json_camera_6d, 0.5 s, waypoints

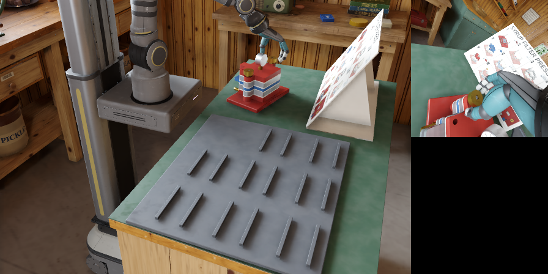R 225 -267 1376, 0 84 55, 100 -2 3, 44, tips 13 11 105, 17 68 105, 3 68 105. Base. Camera 657, -1 -84 -55
{"arm": {"position": [0.225, -0.267, 1.376], "rotation": [-0.032, -0.548, 0.836, 0.999, -0.016, 0.028], "gripper": 0.044, "thumb": [0.013, 0.011, 0.105], "index": [0.017, 0.068, 0.105], "middle": [0.003, 0.068, 0.105]}, "base": [0.000, 0.000, 0.000]}

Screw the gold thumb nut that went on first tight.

{"arm": {"position": [0.226, -0.268, 1.376], "rotation": [-0.760, -0.351, 0.548, 0.650, -0.414, 0.637], "gripper": 0.044, "thumb": [0.013, 0.011, 0.105], "index": [0.017, 0.068, 0.105], "middle": [0.003, 0.068, 0.105]}, "base": [0.000, 0.000, 0.000]}
